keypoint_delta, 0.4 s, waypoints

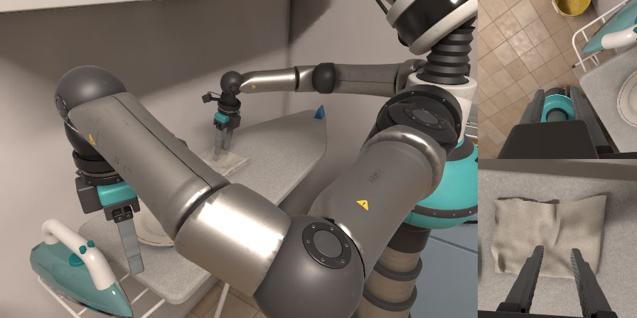R -67 486 920, -18 98 11, 60 2 80, 38. L -159 336 323, -1 100 0, -47 0 88, 36. Camera 1435, -1 50 87, 100 3 0

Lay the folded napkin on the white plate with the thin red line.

R524518581528504479529505479 L500500500
